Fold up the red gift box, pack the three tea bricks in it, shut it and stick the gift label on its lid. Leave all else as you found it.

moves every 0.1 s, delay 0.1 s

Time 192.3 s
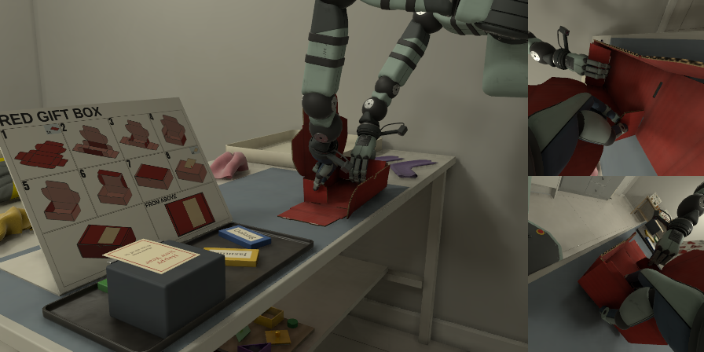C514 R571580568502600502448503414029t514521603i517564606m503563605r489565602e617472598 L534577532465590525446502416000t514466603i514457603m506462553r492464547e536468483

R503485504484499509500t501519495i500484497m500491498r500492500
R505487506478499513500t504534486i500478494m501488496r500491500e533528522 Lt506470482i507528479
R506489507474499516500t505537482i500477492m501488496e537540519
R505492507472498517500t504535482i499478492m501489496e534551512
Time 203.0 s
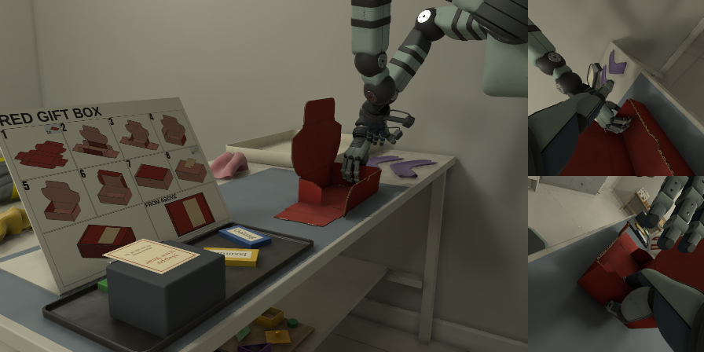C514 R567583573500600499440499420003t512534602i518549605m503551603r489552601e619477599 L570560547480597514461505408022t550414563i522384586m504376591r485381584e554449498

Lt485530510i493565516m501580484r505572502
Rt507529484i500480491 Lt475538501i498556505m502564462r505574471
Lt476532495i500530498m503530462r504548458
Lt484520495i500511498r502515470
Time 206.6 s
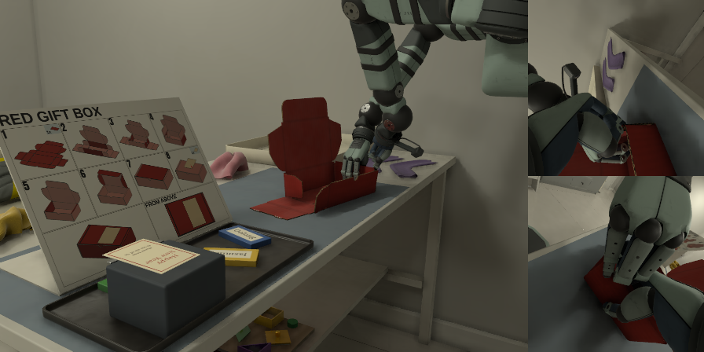C514 R567584573500600500440500420008t513529604i518551606m504550605r489551602e619478599 L576574565463590523464509407000t518463568i514459605m505463562r492467556e553473506

hold
hold
R501499500498500502500i500497499 L504491499
R501499500495500504500 L507482497501499500500
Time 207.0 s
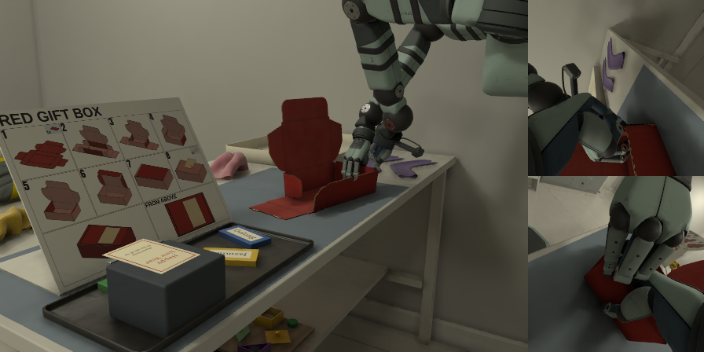C514 R567584573500600499440500420009t513529605i518551605m504550605r489550602e619478599 L576574565463590523464509407000t518463568i514459605m505463562r492467556e553473506

R502498500492500506500i500497500 L510476493504494496500
R502498500490500508500t500502499i500499500m500499500r500499500 L510476490507487491500
R501498500490500508500t500507498i500498499r500496500 L505484491512480486500i500499501
R500498500492500506500t501515495i500494497m500497499 L500493494515474483500
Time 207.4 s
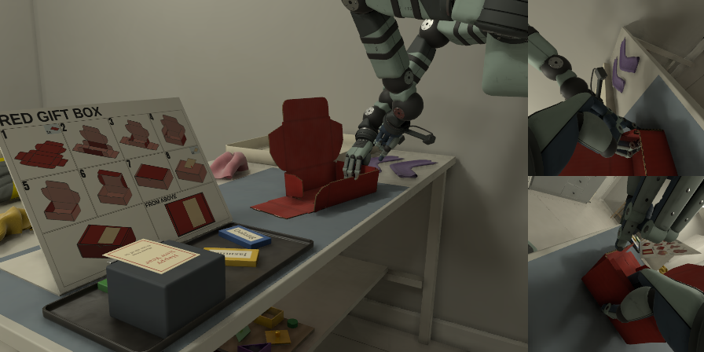C514 R567584573491599487441484421010t513528605i518551606m504550605r489550602e624482602 L580564563468591526478519404000t518463568i515460604m505463562r492467556e551468503

R499499499496500503500t503525489i499486494m500494497r500497500 L497498495517471481500i500499500
Rt505533481i499480491m500490495 L497500495517471481500
R500500498501500500500t505533480i499478489m500489494r501493497 L498501497515469486500
Rr501492496 L497501501511466491500
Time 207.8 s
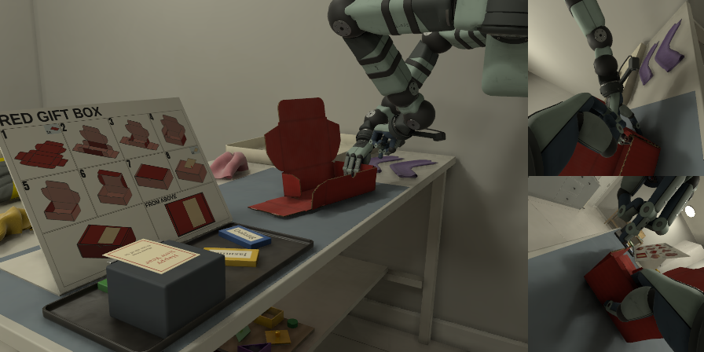C514 R567583573487597482442478422003t513534603i515550605m503549604r489547603e627486604 L579564562480591537526541413000t518463568i515459604m505463562r492467556e545480498

R500500499502500499500t505531481r501493497 L494503504507463497500
R500500499502500498500i501477489m502491496r501497499 L493505505503464501500
Rt503532481m502492496 L497505504501472502500
R501500499t502532481r500499500 L499502503501481502500
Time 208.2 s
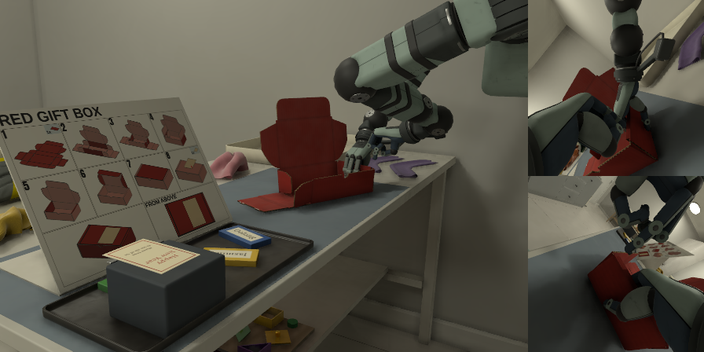C514 R567584573489598485441481421002t515534603i516550605m503547604r490543601e625485603 L576565563466589530567546441000t518463568i515459604m505463562r492467556e548512491

L500500502501490501500
hold
hold
Rt501531481r500500499
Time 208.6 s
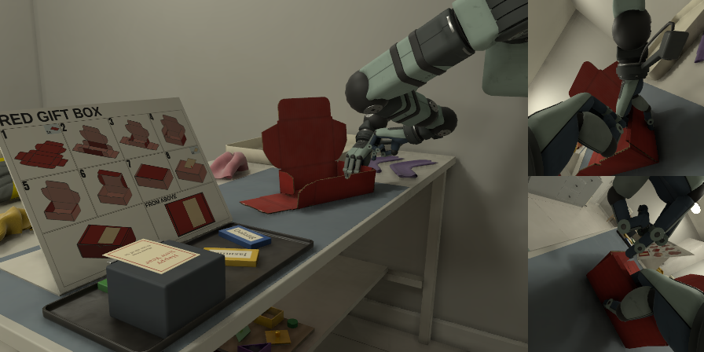C514 R567584573489598485441481421002t515534603i517551605m504547604r490544602e625485603 L576566564461588526573547451000t518463568i515459604m505463562r492467556e554518493

hold
Rr500498499
R501499499r501496498
hold
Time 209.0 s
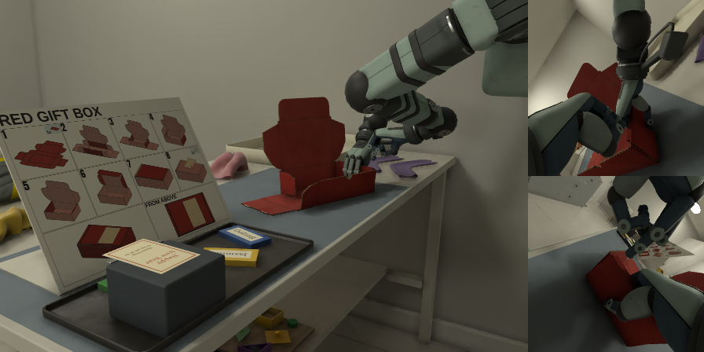C514 R567584573489598484441481421002t514534603i517551605m504548604r489545602e625485603 L576566564461588526573547450000t518463568i515459604m505463562r492467556e554517494

R501499499
hold
Rt500531481
hold
L497501497500504500500
L493503495500512499500
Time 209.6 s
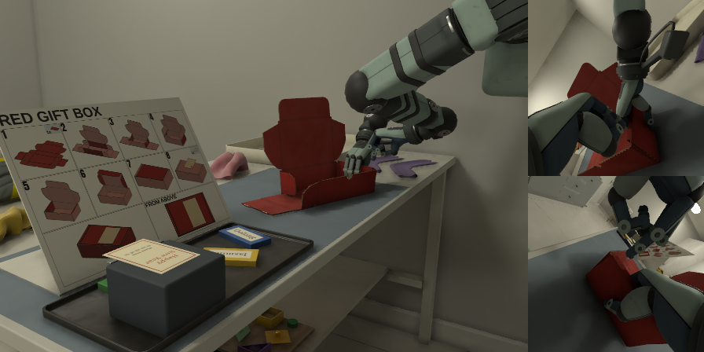C514 R567584573489598484441481421002t514534603i517550605m504548604r490545601e625485603 L576566564461588526573547450000t518463568i515459604m505463562r492467556e554517494

L490505494500517499500
R500499498 L490505494499518499500
L493503496499513499500
L498501497500506500500
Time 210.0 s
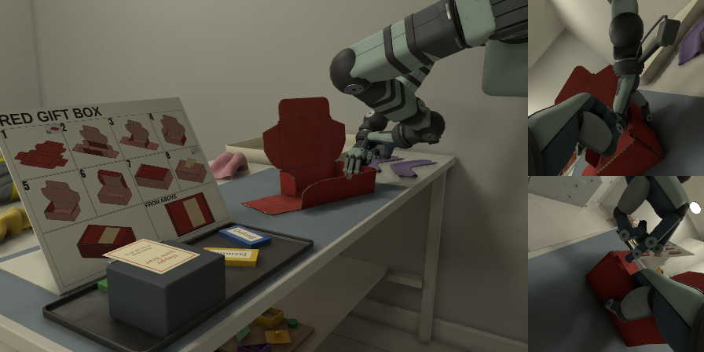C514 R567584573489598484441481421002t514534603i517550605m504548604r490545601e625485603 L573568563468589533561546436000t518463568i515459604m505463562r492467556e546508491

Rt500530482i499476488 L500500498500502500500
hold
L500499499
L501501499
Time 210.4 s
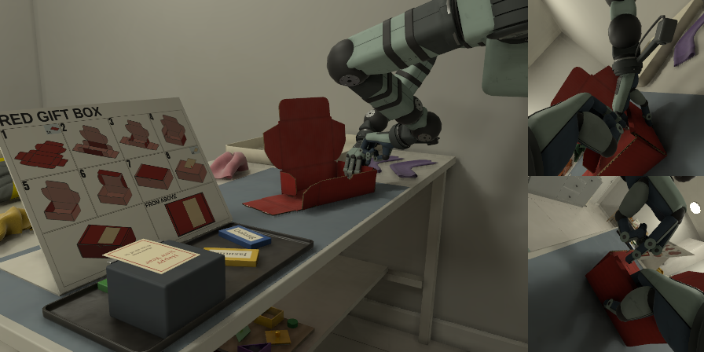C514 R567584573489598484441481421002t514534603i517550605m504548604r490545601e625485603 L572568562470589534558546432000t518463568i515459604m505463562r492467556e544504491

L501503499
R500500499501500500500e502502501 L501504499
R500500499502500499500 L501503499
R500500498504500497500 L501503499
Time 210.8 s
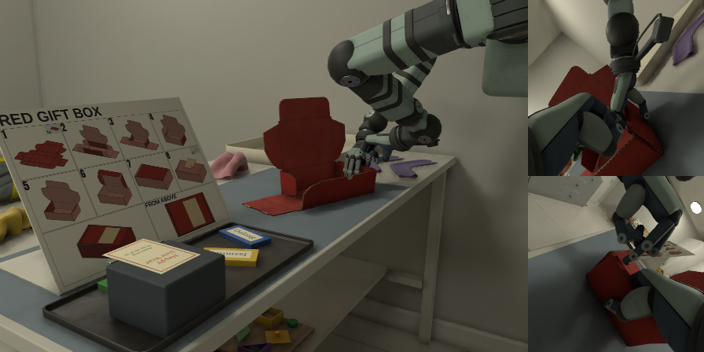C514 R567584573489598485441481421002t514534603i517550605m504548604r490545601e626485603 L572569563470589534558546432000t518463568i515459604m505463562r492467556e545504492

R500500497506500495500t499530483r500497499 L500503499
R500501497508500494500 L500502499i499498501
R500501497508500494500 L500502499
R500501497508499494500 L500503499i500499500
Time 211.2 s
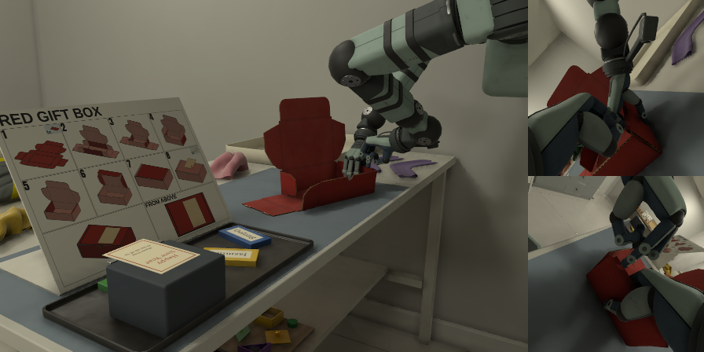C514 R567584573496600494440493420003t514533604i517550605m504547604r490544601e623481602 L572570563470589535558546432000t518463568i514458605m505463562r492467556e545504493

R501502497508499494500t499532481i499478488 Li500502499
R501501498507500495500
R501501499505500496500 L500503499
R501501499503500497500 Li500503499
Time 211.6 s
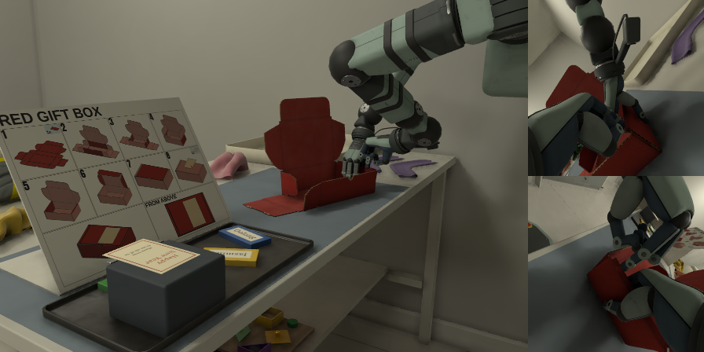C514 R567584573503600505440506420003t513532604i517549604m504546603r490543601e618477598 L572571563470589535558546432000t518463568i514458605m505463562r492467556e545504493

hold
L501500500i501503499
Li501504499
Ri499479489m500494497r500499500
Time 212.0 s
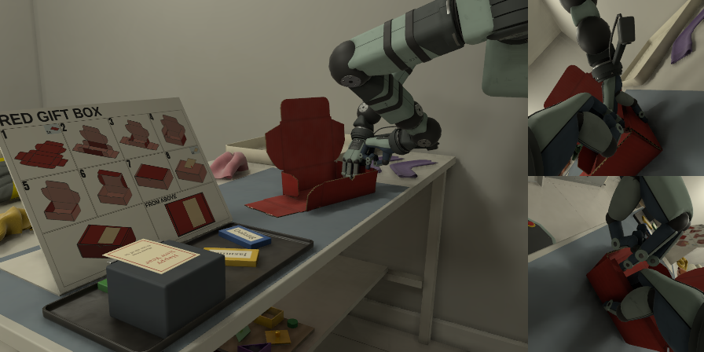C514 R567584573505600506440508420003t513532604i517548604m504546603r490544601e616476597 L572571563470589534558546432000t518463568i515460604m505463562r492467556e546504493

L501495497
L501486495500501500500i500502499
L500482492499509499500
L498485489497521498500i500499500e484445499
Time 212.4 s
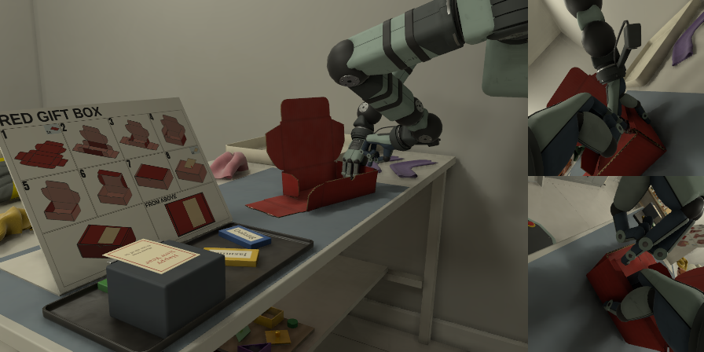C514 R567584573505600506440508420003t513532604i517549604m503546603r489544602e616476597 L573568562471589535556545431000t518463568i515462604m505463562r492467556e544504492

Re499502500 L497490486495529498500e495417513
L497493486493532498500e515412524
L496495487493532499500e522433521
L496497488494533501500e515465509
